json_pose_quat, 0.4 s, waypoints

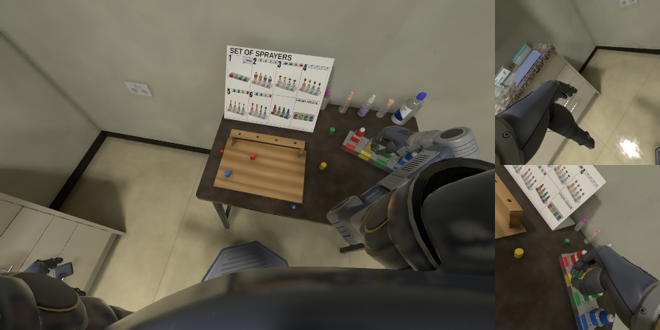R 372 -547 142, 4 -1 -100, 100 -1 4, 2, tips 15 39 124, 24 54 124, 6 58 125, -10 43 56, -22 42 51. L 180 430 164, 0 0 -100, -77 -64 0, 96, tips 15 12 123, 21 -106 124, 4 -106 125, -13 -107 122, -28 -104 102. Base. Camera 95 -15 743, 46 -10 -88, -21 -98 0
{"right": {"position": [0.372, -0.547, 0.142], "rotation": [0.018, 0.711, 0.703, 0.014], "gripper": 0.002, "thumb": [0.015, 0.039, 0.124], "index": [0.024, 0.054, 0.124], "middle": [0.006, 0.058, 0.125], "ring": [-0.010, 0.043, 0.056], "little": [-0.022, 0.042, 0.051]}, "left": {"position": [0.180, 0.430, 0.164], "rotation": [0.001, 0.907, -0.422, 0.000], "gripper": 0.096, "thumb": [0.015, 0.012, 0.123], "index": [0.021, -0.106, 0.124], "middle": [0.004, -0.106, 0.125], "ring": [-0.013, -0.107, 0.122], "little": [-0.028, -0.104, 0.102]}, "base": [0.000, 0.000, 0.000]}

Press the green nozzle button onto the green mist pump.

{"right": {"position": [0.382, -0.632, 0.156], "rotation": [0.023, 0.804, 0.594, 0.018], "gripper": 0.000, "thumb": [0.016, 0.050, 0.119], "index": [0.022, 0.049, 0.123], "middle": [0.005, 0.051, 0.122], "little": [-0.021, 0.042, 0.051]}, "left": {"position": [0.179, 0.430, 0.164]}}
